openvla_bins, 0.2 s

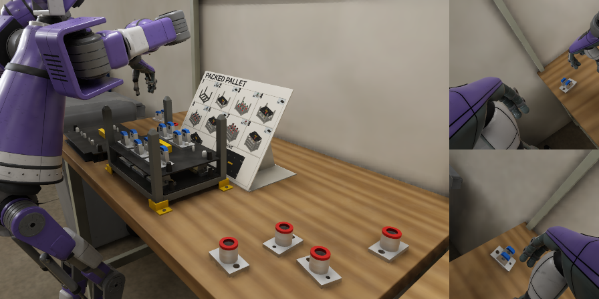R -331 -243 1444, 0 94 35, 54 -29 79, 59, tips 15 10 124, 24 83 126, 7 83 126, -10 40 66. L -586 -413 1464, 0 93 36, -80 21 -56, 53, tips 15 -13 125, 24 -81 125, 7 -81 125, -10 -40 66. Base. Camera 451, 0 -93 -36

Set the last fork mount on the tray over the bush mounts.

140 137 162 128 139 132 155 128 128 128 128 128 128 128 128 128 128 128 128 128 128 128 128 128 128 139 128 128 128 128 128 128 128 128 128 128 128 128 128 128 128
